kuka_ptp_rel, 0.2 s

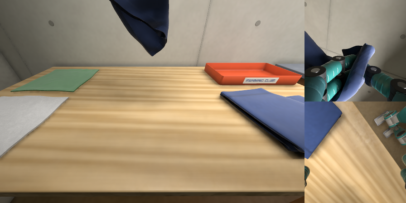R joints 91 75 -54 120 -70 102 105, 358 -217 303, 0 0 -100, -81 58 0, 126, tips 0 -75 146, 12 74 147, -12 74 147. L joints 134 57 -73 92 -116 65 77, 557 34 699, 95 -26 -17, 23 20 95, 0, tips 0 12 146, 12 -4 147, -12 -4 147. Torso joints 485. Base. Head 0 35. Camera 196 0 258, 82 0 -57, 0 -100 0

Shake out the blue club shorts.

L: PTP_REL {A1 0.03, A2 -0.05, A3 0.00, A4 -0.04, A5 0.01, A6 0.03, A7 0.00}
